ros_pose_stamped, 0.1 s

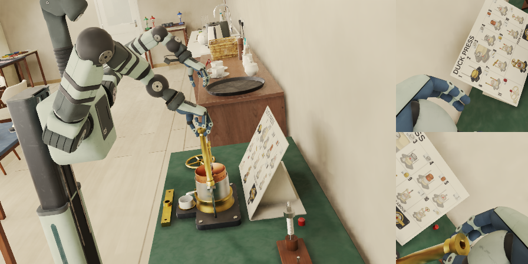R 452 -105 339, 7 -4 -100, 100 -1 7, 12, tips 13 27 104, 20 53 105, 5 50 105, -8 36 47. L 448 370 382, 0 0 -100, -91 42 0, 39, tips 12 -14 104, 20 -65 106, 5 -65 105, -9 -34 56. Base. Camera 518 -1234 759, -6 94 -34, 99 1 -15
right_pose: {position: {x: 0.4522, y: -0.1047, z: 0.3393}, orientation: {x: 0.710, y: 0.703, z: 0.007, w: 0.039}}
right_gripper: {position: 0.0125}
right_thumb: {thumb_x: 0.0132, thumb_y: 0.0267, thumb_z: 0.1042}
right_index: {index_x: 0.0197, index_y: 0.0532, index_z: 0.1051}
right_middle: {middle_x: 0.0050, middle_y: 0.0503, middle_z: 0.1050}
right_ring: {ring_x: -0.0082, ring_y: 0.0364, ring_z: 0.0471}
left_pose: {position: {x: 0.4483, y: 0.3703, z: 0.3822}, orientation: {x: 0.538, y: -0.843, z: 0.000, w: 0.001}}
left_gripper: {position: 0.0387}
left_thumb: {thumb_x: 0.0125, thumb_y: -0.0137, thumb_z: 0.1044}
left_index: {index_x: 0.0196, index_y: -0.0650, index_z: 0.1056}
left_middle: {middle_x: 0.0054, middle_y: -0.0650, middle_z: 0.1053}
left_ring: {ring_x: -0.0086, ring_y: -0.0337, ring_z: 0.0555}
base: {forward: 0.0000, left: 0.0000, turn_left: 0.000}

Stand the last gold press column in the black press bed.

right_pose: {position: {x: 0.4522, y: -0.1040, z: 0.3087}, orientation: {x: 0.710, y: 0.703, z: 0.008, w: 0.039}}
right_gripper: {position: 0.0005}
right_thumb: {thumb_x: 0.0144, thumb_y: 0.0385, thumb_z: 0.1003}
right_index: {index_x: 0.0181, index_y: 0.0441, index_z: 0.1025}
right_middle: {middle_x: 0.0048, middle_y: 0.0468, middle_z: 0.1034}
right_ring: {ring_x: -0.0082, ring_y: 0.0360, ring_z: 0.0471}
left_pose: {position: {x: 0.4480, y: 0.3704, z: 0.3819}, orientation: {x: 0.538, y: -0.843, z: -0.001, w: 0.001}}
left_thumb: {thumb_x: 0.0127, thumb_y: -0.0140, thumb_z: 0.1045}
left_middle: {middle_x: 0.0053, middle_y: -0.0652, middle_z: 0.1054}
left_ring: {ring_x: -0.0086, ring_y: -0.0337, ring_z: 0.0556}
base: {forward: 0.0002, left: -0.0001, turn_left: 0.000}
